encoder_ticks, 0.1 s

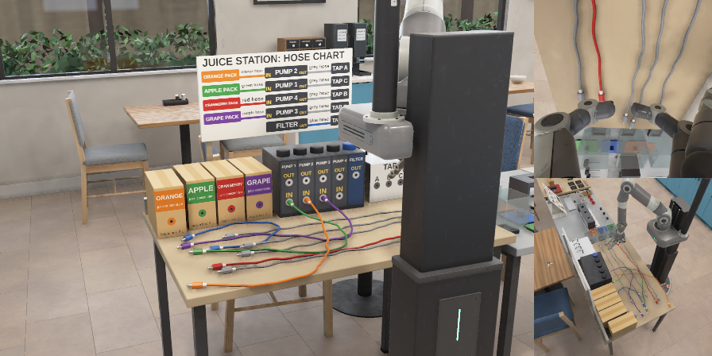R joints 33 48 -1 132 23 -10 -58, 379 -228 929, 9 -13 -99, 99 14 7, 22, tips 0 -24 158, 30 123 159, 0 22 160, -30 124 157. Torso joints 979. Base. Camera -1181 764 1508, 92 -28 -29, -30 -96 -2
2418,2591,2041,3554,2310,1931,1384,22,0,-24,158,30,123,159,0,22,160,-30,124,157,979,0,0,2048

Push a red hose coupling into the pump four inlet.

2459,2627,2035,3526,2318,1930,1406,22,0,-23,158,30,125,157,0,22,160,-30,124,157,979,0,0,2048
